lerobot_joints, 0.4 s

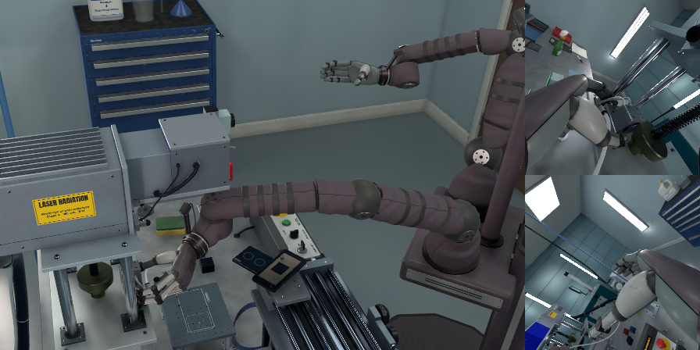R joints 0 -9 -4 123 107 39 -44, 531 -90 1284, 32 95 6, 95 -32 2, 114, tips 15 -24 137, 21 109 141, 4 109 141, -13 110 136, -28 111 118. L joints 40 46 16 40 75 -52 -14, 661 840 1116, 69 67 -28, 70 -72 2, 56, tips 13 -7 140, 23 -76 140, 6 -79 140, -9 -32 68, -22 -32 61. Torso joints 505. Camera -15 1635 2103, 35 -75 -56, -90 -44 3
{"right_j1.pos": 0.4, "right_j2.pos": -9.1, "right_j3.pos": -4.0, "right_j4.pos": 122.7, "right_j5.pos": 106.7, "right_j6.pos": 39.5, "right_j7.pos": -43.7, "right_grip.pos": 100, "right_thumb_x.pos": 15.0, "right_thumb_y.pos": -24.4, "right_thumb_z.pos": 137.4, "right_index_x.pos": 21.1, "right_index_y.pos": 109.2, "right_index_z.pos": 140.6, "right_middle_x.pos": 3.9, "right_middle_y.pos": 109.5, "right_middle_z.pos": 140.5, "right_ring_x.pos": -12.6, "right_ring_y.pos": 110.0, "right_ring_z.pos": 135.9, "right_little_x.pos": -28.1, "right_little_y.pos": 111.1, "right_little_z.pos": 118.2, "left_j1.pos": 40.2, "left_j2.pos": 45.6, "left_j3.pos": 15.8, "left_j4.pos": 39.7, "left_j5.pos": 75.3, "left_j6.pos": -52.0, "left_j7.pos": -14.3, "left_grip.pos": 49, "left_thumb_x.pos": 13.4, "left_thumb_y.pos": -7.3, "left_thumb_z.pos": 139.9, "left_index_x.pos": 23.2, "left_index_y.pos": -76.4, "left_index_z.pos": 140.3, "left_middle_x.pos": 6.1, "left_middle_y.pos": -79.2, "left_middle_z.pos": 140.1, "left_ring_x.pos": -8.7, "left_ring_y.pos": -32.3, "left_ring_z.pos": 67.9, "left_little_x.pos": -22.3, "left_little_y.pos": -32.0, "left_little_z.pos": 60.7, "t1.pos": 504.8}

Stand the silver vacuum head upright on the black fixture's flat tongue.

{"right_j1.pos": 0.5, "right_j2.pos": -9.2, "right_j3.pos": -4.0, "right_j4.pos": 122.7, "right_j5.pos": 106.7, "right_j6.pos": 39.5, "right_j7.pos": -43.7, "right_grip.pos": 100, "right_thumb_x.pos": 15.0, "right_thumb_y.pos": -24.3, "right_thumb_z.pos": 137.4, "right_index_x.pos": 21.1, "right_index_y.pos": 109.2, "right_index_z.pos": 140.6, "right_middle_x.pos": 3.9, "right_middle_y.pos": 109.5, "right_middle_z.pos": 140.5, "right_ring_x.pos": -12.6, "right_ring_y.pos": 110.0, "right_ring_z.pos": 135.9, "right_little_x.pos": -28.1, "right_little_y.pos": 111.1, "right_little_z.pos": 118.2, "left_j1.pos": 40.1, "left_j2.pos": 45.2, "left_j3.pos": 16.2, "left_j4.pos": 39.3, "left_j5.pos": 75.8, "left_j6.pos": -52.1, "left_j7.pos": -15.2, "left_grip.pos": 34, "left_thumb_x.pos": 17.4, "left_thumb_y.pos": -48.3, "left_thumb_z.pos": 129.9, "left_index_x.pos": 21.2, "left_index_y.pos": -54.4, "left_index_z.pos": 134.3, "left_middle_x.pos": 6.1, "left_middle_y.pos": -56.2, "left_middle_z.pos": 133.1, "left_ring_x.pos": -8.7, "left_ring_y.pos": -33.3, "left_ring_z.pos": 62.4, "left_little_x.pos": -22.3, "left_little_y.pos": -33.2, "left_little_z.pos": 56.2, "t1.pos": 504.9}
